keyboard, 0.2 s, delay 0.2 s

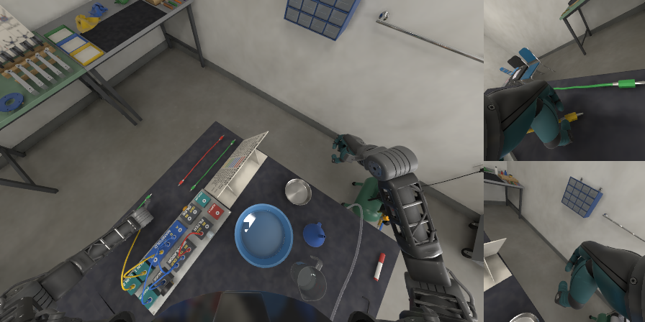R 348 565 253, -16 99 4, 24 0 97, 12, tips 17 28 107, 17 66 107, 7 44 74, -10 41 66. L -534 929 8, 2 100 -9, 99 -1 11, 11, tips 18 -28 106, 18 -65 107, 6 -43 75, -10 -41 66. Base. Head 0 69. Camera 955, 0 93 36, 100 0 0

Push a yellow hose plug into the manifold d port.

R> x1 L> a2 f5 w1
